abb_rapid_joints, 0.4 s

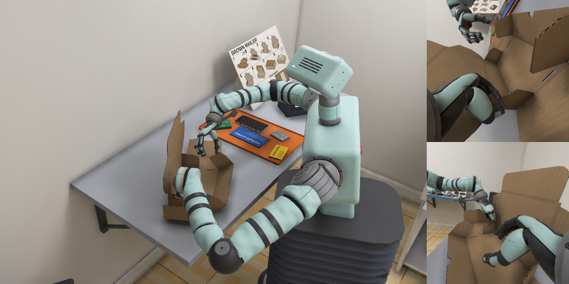R joints 52 60 -42 111 120 -51 19, 449 -68 127, -35 57 -75, 69 69 21, 44, tips 12 11 105, 17 67 105, 3 68 105. L joints 55 58 -45 113 83 -62 -3, 519 125 67, 34 3 -94, -27 96 -7, 0, tips 12 -36 89, 16 -42 90, 6 -38 52. Torso joints 205. Base. Camera 133 1171 1098, 19 -79 -59, -97 -24 0
T_ROB_R: MoveAbsJ [52.4,59.8,-42.2,111.4,120.4,-50.6,19.3], vmax, fine, tool0;
T_ROB_R: g_MoveTo 43.6;
T_ROB_R: Set_thumb [12.5,11.1,104.7];
T_ROB_R: Set_index [17.4,67.1,105.4];
T_ROB_R: Set_middle [3.2,67.6,104.9];
T_ROB_L: MoveAbsJ [54.9,57.9,-45.3,113.1,82.6,-62.1,-2.7], vmax, fine, tool0;
T_ROB_L: g_MoveTo 0.0;
T_ROB_L: Set_thumb [12.3,-35.7,88.9];
T_ROB_L: Set_index [16.3,-42.3,90.4];
T_ROB_L: Set_middle [5.6,-37.5,52.4];
Set_torso [205.3];
Set_base [0.0,0.0,0.0];

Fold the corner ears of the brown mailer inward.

T_ROB_R: MoveAbsJ [41.2,62.3,-38.3,117.0,115.0,-35.0,22.8], vmax, fine, tool0;
T_ROB_R: g_MoveTo 44.0;
T_ROB_R: Set_thumb [12.6,10.8,104.7];
T_ROB_R: Set_index [17.3,67.2,105.4];
T_ROB_R: Set_middle [3.2,67.4,105.0];
T_ROB_L: MoveAbsJ [54.2,57.2,-45.7,112.4,81.6,-61.6,-3.4], vmax, fine, tool0;
T_ROB_L: g_MoveTo 0.3;
T_ROB_L: Set_thumb [17.3,-49.5,81.2];
T_ROB_L: Set_index [19.5,-29.0,81.8];
T_ROB_L: Set_middle [5.5,-37.6,53.1];
